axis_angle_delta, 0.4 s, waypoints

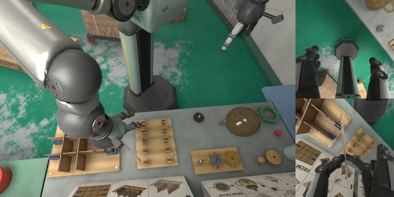R 365 -517 202, -1 11 -99, -4 99 11, 0, tips 0 -7 144, 23 86 142, 0 8 146, -23 78 145. L 405 67 270, 0 0 -100, 0 -100 0, 126, tips 0 76 145, 23 -74 147, 0 -74 147, -23 -74 147. Base. Camera 520 -530 673, -35 34 -87, 70 71 -1

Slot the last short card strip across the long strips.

right position: -7.5 -6.2 -0.2; rotation: -0.01 0.01 -1.00 26.6; gripper: 0.0; thumb: 0.0 1.4 -0.7; index: 0.0 0.1 0.0; middle: 0.0 -2.2 -1.2; ring: 0.0 0.0 0.0
left position: 0.0 0.0 0.0; rotation: -0.40 -0.90 0.15 0.1
base: 0.0 0.0 0.0
